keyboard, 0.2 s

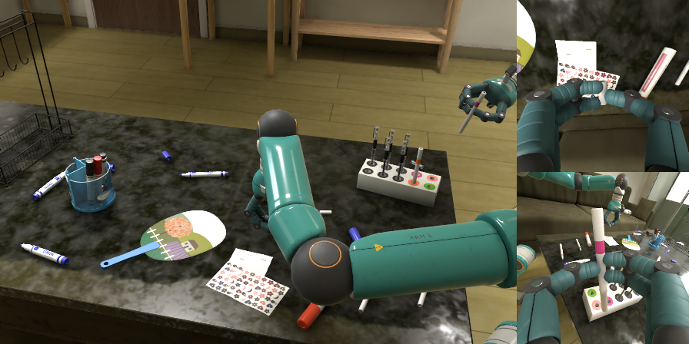R 512 586 1109, -78 15 -60, -62 -30 73, 2, tips 0 -12 128, 12 8 130, -12 8 130. L 34 696 806, 0 100 1, 94 0 -34, 3, tips 0 11 129, 12 -8 130, -12 -10 131. Base. Camera 1277, 0 57 82, 100 0 0

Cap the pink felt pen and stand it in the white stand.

R> a28 f38 w22 k10 e1 l2 x2 L> x3
